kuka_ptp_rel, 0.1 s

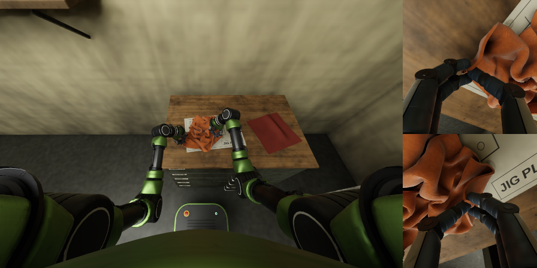R joints -8 17 88 33 -84 123, 593 -96 80, -1 -2 -100, -39 -92 2, 0, tips 0 -7 146, 12 4 147, -12 4 147. L joints -2 4 100 37 -70 129, 554 124 62, 10 -13 -99, 62 -76 16, 0, tips 0 5 142, 12 -7 145, -12 -2 143. Torso joints 678. Base. Head 0 57. Camera 104 0 850, 54 0 -84, 0 -100 0

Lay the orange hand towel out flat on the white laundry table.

R: PTP_REL {A1 1.20, A2 -1.14, A3 2.18, A4 2.00, A5 1.23, A6 0.35}
L: PTP_REL {A1 0.52, A2 -0.57, A3 1.54, A4 1.15, A5 1.05, A6 0.30}
L: GRIP(0.6)
L: SET_thumb({thumb_x 0.0, thumb_y -1.2, thumb_z 0.4})
